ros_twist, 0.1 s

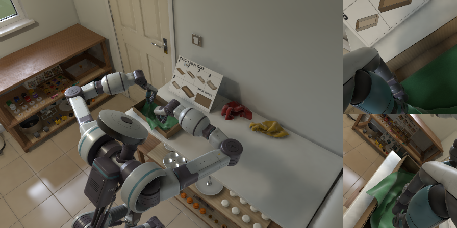R 581 233 901, 18 7 -98, -4 100 7, 0, tips 20 47 153, 30 65 155, 6 68 154. L 672 473 868, -29 1 -96, -96 4 29, 0, tips 21 -45 154, 30 -63 155, 6 -62 154. Base. Camera -260 -816 2293, 47 53 -71, 71 -70 -6

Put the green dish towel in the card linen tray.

right_twist: {linear: {x: -0.099, y: 0.012, z: 0.025}, angular: {x: 0.39, y: -0.39, z: 0.40}}
right_gripper: {position: 0.003}
right_thumb: {thumb_x: 0.000, thumb_y: 0.000, thumb_z: 0.000}
right_index: {index_x: -0.001, index_y: -0.027, index_z: -0.005}
right_middle: {middle_x: 0.003, middle_y: -0.016, middle_z: 0.000}
left_twist: {linear: {x: 0.000, y: 0.000, z: 0.000}, angular: {x: 0.00, y: 0.00, z: 0.00}}
left_gripper: {position: 0.000}
left_thumb: {thumb_x: 0.000, thumb_y: 0.000, thumb_z: 0.000}
left_index: {index_x: 0.000, index_y: 0.000, index_z: 0.000}
left_middle: {middle_x: 0.000, middle_y: 0.000, middle_z: 0.000}
cmd_vel: {linear: {x: 0.000, y: 0.000}, angular: {z: 0.00}}
